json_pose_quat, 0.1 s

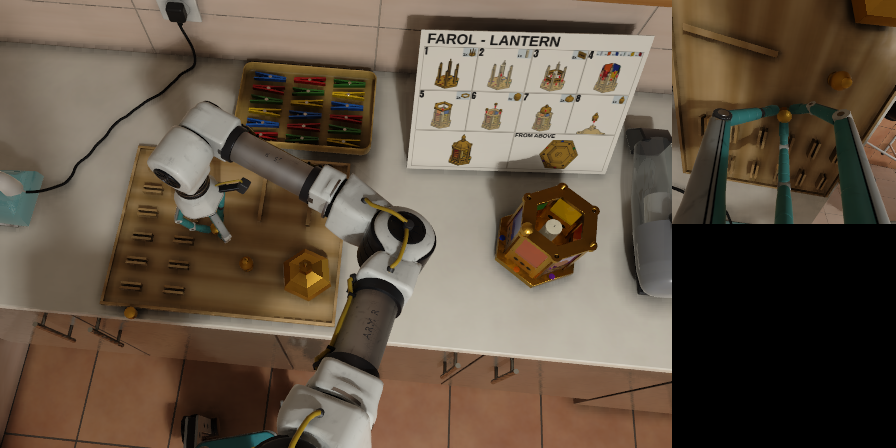R 518 -92 934, 0 0 -100, -87 50 0, 18, tips 0 -15 199, 14 8 199, -13 8 199. Base. Camera 63 -264 2041, 36 -6 -93, -16 -99 0
{"arm": {"position": [0.518, -0.092, 0.934], "rotation": [0.001, 0.499, -0.866, -0.001], "gripper": 0.018, "thumb": [0.000, -0.015, 0.199], "index": [0.014, 0.008, 0.199], "middle": [-0.013, 0.008, 0.199]}, "base": [0.000, 0.000, 0.000]}

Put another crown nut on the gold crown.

{"arm": {"position": [0.518, -0.092, 0.965], "rotation": [0.001, 0.540, -0.841, -0.002], "gripper": 0.003, "thumb": [0.000, -0.009, 0.197], "index": [0.004, 0.002, 0.196], "middle": [-0.004, 0.002, 0.196]}}
